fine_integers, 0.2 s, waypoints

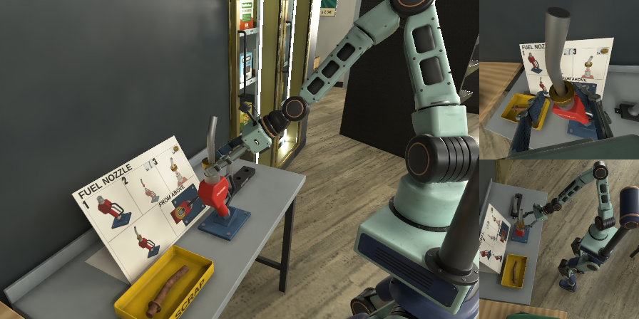R 513 268 283, 55 59 -60, 73 -68 0, 73. Camera -152 719 720, 68 -56 -47, -64 -77 0
51307,26805,28333,-23125,-10159,-11678,7262

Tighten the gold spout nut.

51881,26733,28726,-20969,-12487,-10814,7263
